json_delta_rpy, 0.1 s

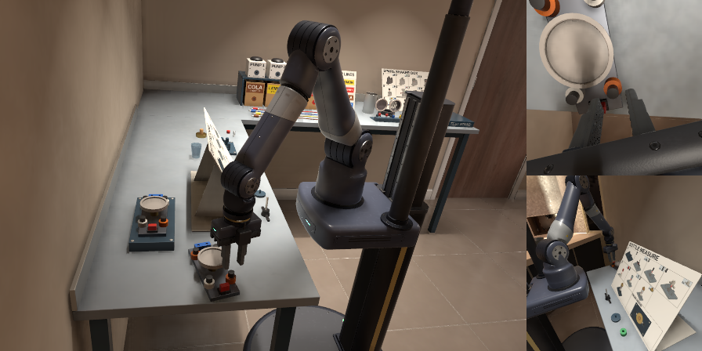R 413 233 73, 0 0 -100, -94 -35 0, 30. Base. Camera 554 989 676, -22 -88 -43, -98 19 11

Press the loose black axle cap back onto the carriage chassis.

{}
